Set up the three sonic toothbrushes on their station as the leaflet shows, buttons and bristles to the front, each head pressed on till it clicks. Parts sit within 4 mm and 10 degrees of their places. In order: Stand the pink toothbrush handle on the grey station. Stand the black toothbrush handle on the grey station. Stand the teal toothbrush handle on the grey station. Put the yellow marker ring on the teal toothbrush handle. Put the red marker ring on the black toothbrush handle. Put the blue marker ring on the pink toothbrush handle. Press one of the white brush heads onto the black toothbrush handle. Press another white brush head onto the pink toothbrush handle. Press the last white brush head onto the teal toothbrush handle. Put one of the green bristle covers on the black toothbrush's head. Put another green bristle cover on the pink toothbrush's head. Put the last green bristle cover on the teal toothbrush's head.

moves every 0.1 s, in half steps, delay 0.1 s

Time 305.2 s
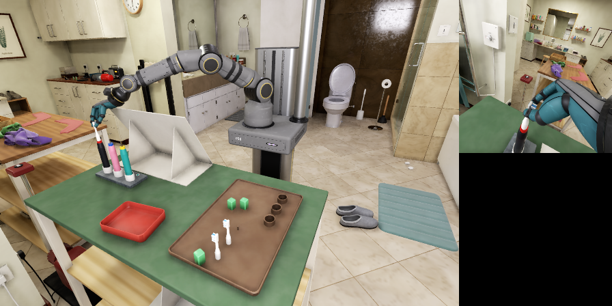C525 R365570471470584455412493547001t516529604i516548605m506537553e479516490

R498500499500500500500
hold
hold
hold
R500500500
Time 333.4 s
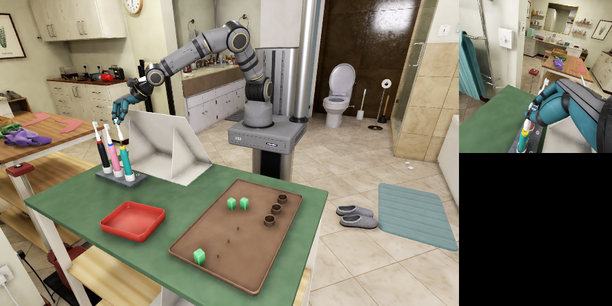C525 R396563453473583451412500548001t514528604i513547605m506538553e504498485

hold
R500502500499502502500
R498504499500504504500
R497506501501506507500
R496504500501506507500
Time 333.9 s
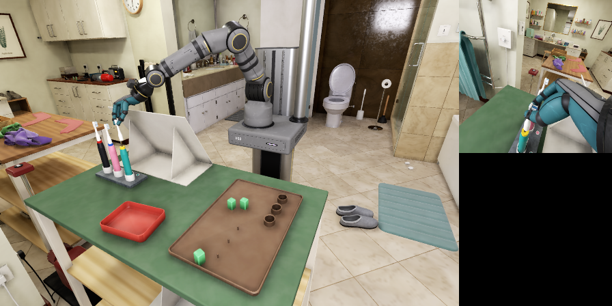C525 R395563453472583451413499549001t514528604i513547605m506538553e504499484

R497506501
R498508499501502503500
R499510502
R500512500
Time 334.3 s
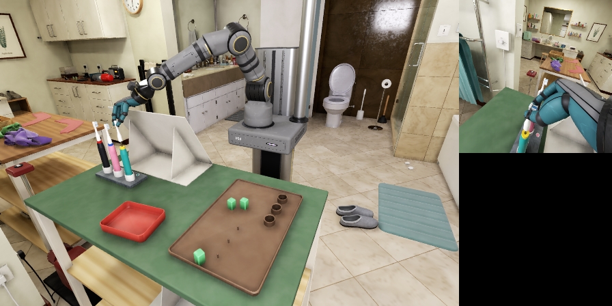C525 R395564453468582452414496551001t514528604i513547605m506538553e504500481

R500514500t501518493
R500514500
hold
R499506502
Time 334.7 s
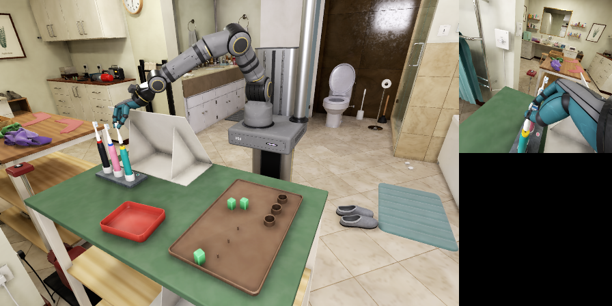C525 R395566453468582453414496551001t514528604i513547605m506538553e504501481

hold
R498504499
hold
hold
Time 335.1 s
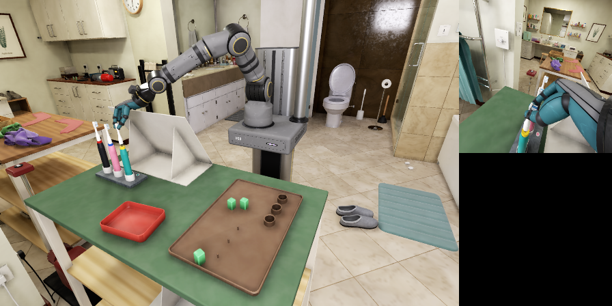C525 R395567454467582452414496551001t514529604i513547605m506538553e504501480

R500508500
R500512500
R500516500
R498516499
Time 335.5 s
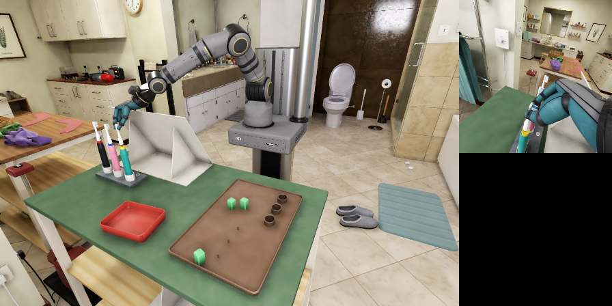C525 R395568453467582452414496551001t514529604i513547605m506538553e504501480

R498516499
R498518499
R500522500
R501524498
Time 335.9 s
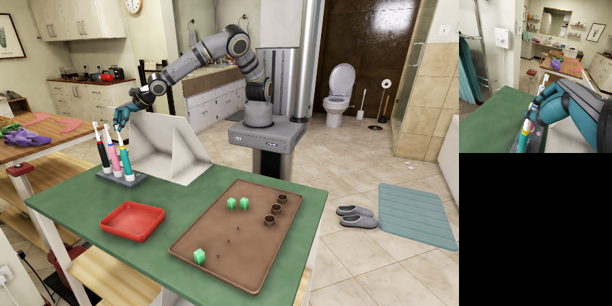C525 R395569454467581452414495551001t514529604i513547605m506538553e503502480

hold
Rt499517494
R498508499
R498504499
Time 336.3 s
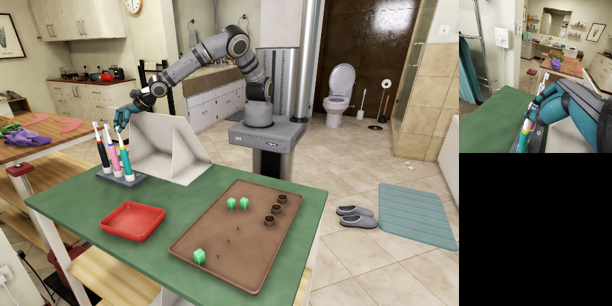C525 R395570454467581452414495551001t515529604i514547605m506538553e503502479

hold
R499504497
hold
hold
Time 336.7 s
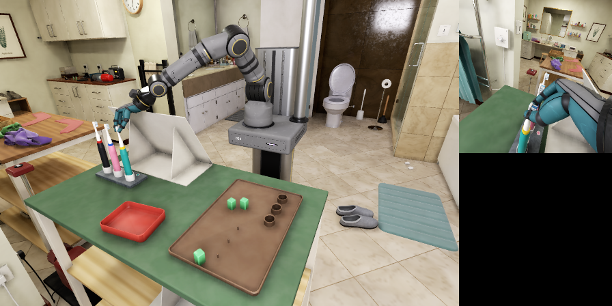C525 R395570454467582452414496551001t514528604i514547605m506538553e503502480

hold
R498500499500500500500
hold
hold
hold
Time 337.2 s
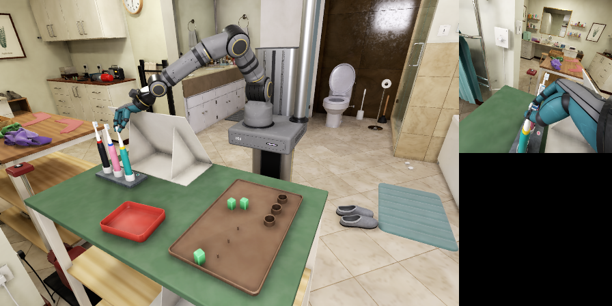C525 R395570454467581452414496552001t514528604i514547605m506538553e503502480

R500502500t499516494i503483493
Rt499507498i501492498
Rt500499500i499500500
Ri499501500
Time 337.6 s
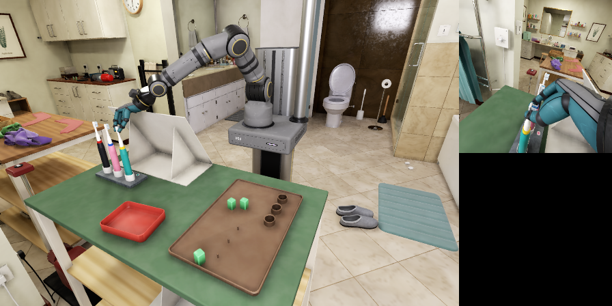C525 R395570454467581452414496551002t513528604i514548606m506538553e503502480

Rt501498500i500501499
Rt500498500i500502500
Rt500496500i499504500
Rt499490500i499512500m500499504
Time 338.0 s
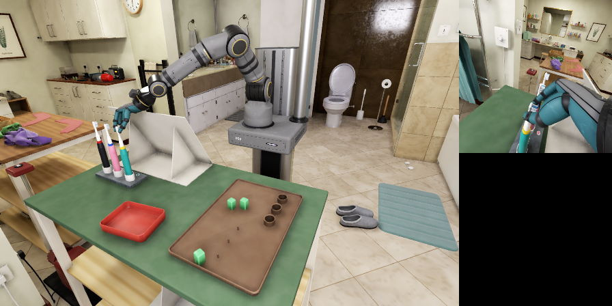C525 R395570454467582452414496551005t514525604i513549605m506538553e503502480

Rt499489500i499513500m500499503
Rt500493500m500499507
hold
Rm499500505
